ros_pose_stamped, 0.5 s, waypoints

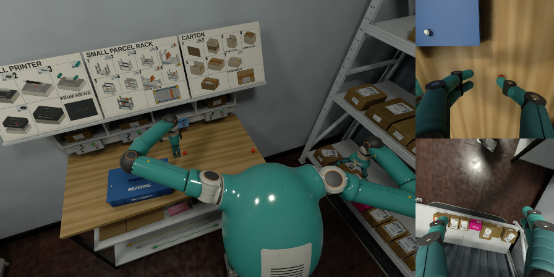R 199 -520 71, 0 0 -100, 87 50 0, 126, tips 0 -75 146, 12 74 147, -12 74 147. L 448 383 101, -2 0 -100, 100 6 -2, 40, tips 0 29 145, 12 -27 146, -12 -28 146. Base. Camera -365 265 1084, 67 -5 -74, -11 -99 -3
right_pose: {position: {x: 0.1987, y: -0.5196, z: 0.0710}, orientation: {x: -0.500, y: -0.866, z: 0.001, w: 0.000}}
right_gripper: {position: 0.1261}
right_thumb: {thumb_x: 0.0000, thumb_y: -0.0749, thumb_z: 0.1456}
right_index: {index_x: 0.0115, index_y: 0.0737, index_z: 0.1467}
right_middle: {middle_x: -0.0115, middle_y: 0.0737, middle_z: 0.1467}
left_pose: {position: {x: 0.4483, y: 0.3833, z: 0.1012}, orientation: {x: -0.685, y: -0.728, z: 0.008, w: 0.008}}
left_gripper: {position: 0.0396}
left_thumb: {thumb_x: 0.0000, thumb_y: 0.0292, thumb_z: 0.1449}
left_index: {index_x: 0.0115, index_y: -0.0275, index_z: 0.1463}
left_middle: {middle_x: -0.0115, middle_y: -0.0276, middle_z: 0.1465}
base: {forward: 0.0000, left: 0.0000, turn_left: 0.000}

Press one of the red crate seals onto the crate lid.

right_pose: {position: {x: 0.1988, y: -0.5196, z: 0.0709}, orientation: {x: -0.500, y: -0.866, z: 0.001, w: 0.000}}
right_index: {index_x: 0.0115, index_y: 0.0736, index_z: 0.1468}
right_middle: {middle_x: -0.0115, middle_y: 0.0736, middle_z: 0.1468}
left_pose: {position: {x: 0.5069, y: 0.3449, z: 0.0513}, orientation: {x: -0.693, y: -0.721, z: 0.006, w: 0.008}}
left_thumb: {thumb_x: 0.0000, thumb_y: 0.0289, thumb_z: 0.1449}
left_index: {index_x: 0.0115, index_y: -0.0279, index_z: 0.1463}
left_middle: {middle_x: -0.0115, middle_y: -0.0282, middle_z: 0.1464}
base: {forward: 0.0000, left: -0.0001, turn_left: 0.000}
